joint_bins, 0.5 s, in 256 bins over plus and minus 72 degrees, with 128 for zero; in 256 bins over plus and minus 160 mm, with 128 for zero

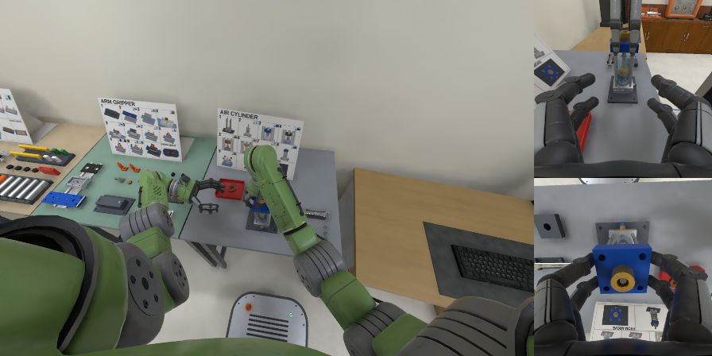R joints -36 5 48 59 121 146 68, 459 82 170, 0 0 -100, 0 100 0, 62, tips 18 -39 146, 18 39 146, -18 39 146, -18 -39 146. L joints 39 17 44 9 134 -165 41, 461 259 160, 0 -97 -26, -100 0 0, 72, tips 18 44 147, 18 -44 147, -18 -43 147, -18 44 146. Torso joints 814. Base. Camera 106 13 831, 58 8 -81, 14 -99 0

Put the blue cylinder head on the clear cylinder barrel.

128 129 125 129 130 126 130 95 128 128 128 128 128 128 128 128 128 128 128 128 128 128 128 128 128 128 128 145 128 128 128 128 128 128 128 128 128 128 128 128 128 128 128 128
